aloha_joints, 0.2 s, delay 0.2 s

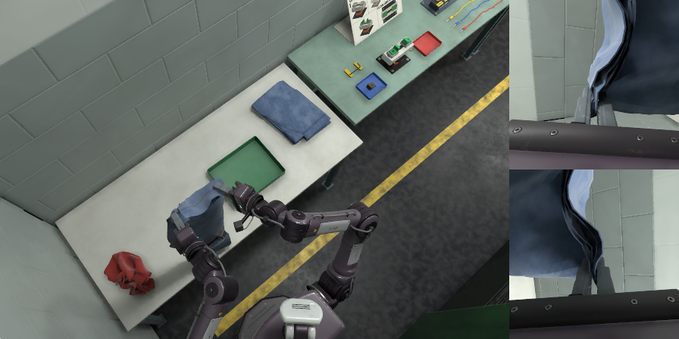R joints 155 34 -94 88 -68 7 54, 539 -75 938, 89 31 -32, 34 1 94, 7. L joints 161 25 -101 85 -75 5 59, 542 86 936, 93 -8 -35, -35 0 -94, 7. Torso joints 933. Base. Camera 141 118 2206, 27 -23 -93, -63 -78 1
[2.812, 0.445, -1.769, 1.477, -1.314, 0.079, 1.037, 0.07, 2.711, 0.596, -1.649, 1.542, -1.183, 0.119, 0.935, 0.06, 0.933, 0.000, 0.000, 0.000]

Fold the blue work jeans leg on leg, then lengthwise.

[2.814, 0.448, -1.768, 1.482, -1.312, 0.074, 1.040, 0.05, 2.712, 0.598, -1.649, 1.546, -1.182, 0.116, 0.936, 0.05, 0.933, 0.000, 0.000, 0.000]
